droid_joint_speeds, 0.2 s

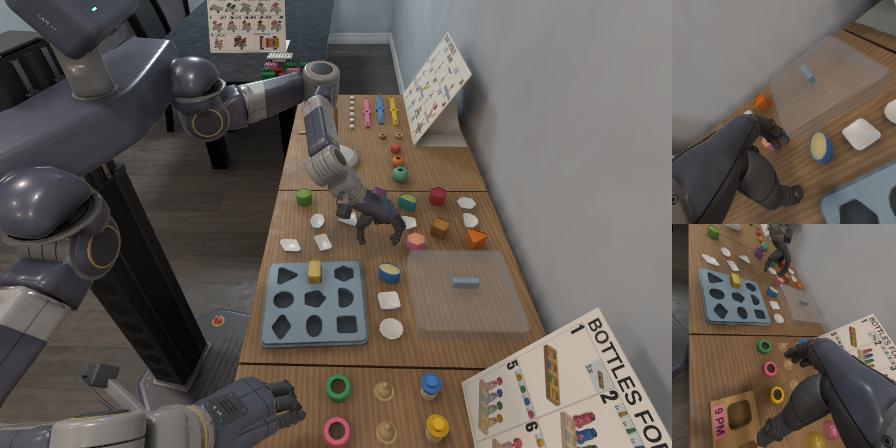R joints 85 79 -64 94 110 -93 -48, 400 -360 213, 0 0 -100, 50 86 0, 96, tips 15 -12 123, 21 106 124, 4 106 125, -13 107 122, -28 104 102. L joints 38 89 -99 107 48 -80 92, 507 141 99, 1 0 -100, -96 -27 -1, 59, tips 15 -10 124, 24 -83 125, 6 -84 125, -10 -40 66, -21 -39 59. Torso joints 489. Camera 564 -514 759, -17 71 -68, 97 22 -2

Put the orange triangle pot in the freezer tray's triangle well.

[0.00, 0.00, 0.00, 0.00, 0.00, 0.00, 0.00, 0.00, 0.000, 0.000, 0.000, 0.000, 0.000, 0.000, 0.000, 0.000, 0.000, 0.000, 0.000, 0.000, 0.000, 0.000, 0.000, 0.09, -0.01, 0.04, -0.54, 0.11, 0.37, -0.52, 0.39, 0.000, 0.000, 0.000, 0.000, 0.000, 0.000, 0.000, 0.000, 0.000, 0.000, 0.000, 0.000, 0.000, 0.000, 0.000, 0.002]
